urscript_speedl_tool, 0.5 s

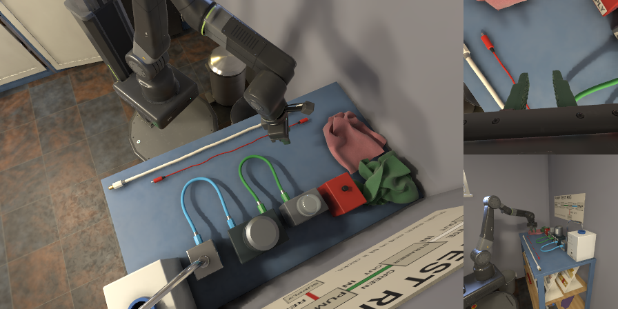R 169 681 331, 42 91 -3, -7 -1 -100, 32. Base. Camera 785, 0 93 37, 100 0 0

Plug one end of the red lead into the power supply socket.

speedl(in_tool([0.101, -0.162, 0.077, 0.29, 0.00, -0.62]), a=5)
rq_move(180)
set_base([0.000, 0.000, 0.000])
